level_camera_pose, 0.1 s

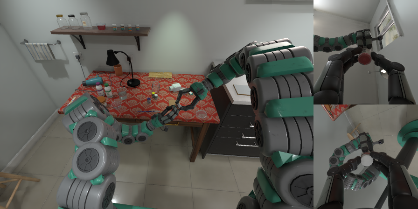R 119 466 516, -76 62 -18, 63 66 -40, 18, tips 0 -17 145, 12 17 146, -12 19 146. L 96 488 509, 76 -62 18, -2 27 96, 19, tips 0 19 145, 12 -15 146, -12 -19 147. Camera 738, 0 67 74, 100 0 0
R530616379424562482563566460018t500500500i500500500m500500500 L524622377576438518498527596019t500500500i500500500m500500500

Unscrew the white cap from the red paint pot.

R530616379424562482563566460004t500527486i500480492m500478491 L524622377576438519498527596020i500499500m500498500
